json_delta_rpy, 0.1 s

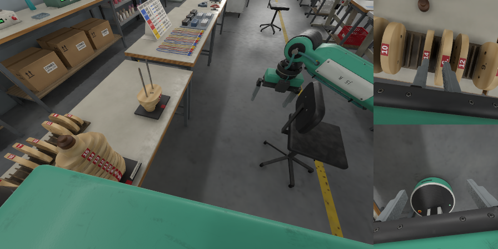R 611 -208 1054, 0 0 -100, -9 -100 0, 110. L 99 830 939, 2 -32 -95, -100 6 -4, 26. Base. Camera 125 19 1455, 59 13 -80, 22 -98 0

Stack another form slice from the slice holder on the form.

{"left": {"position": {"x": -5.5, "y": 3.6, "z": 0.2}, "rotation": {"roll": -0.6, "pitch": 0.5, "yaw": -0.2}}}
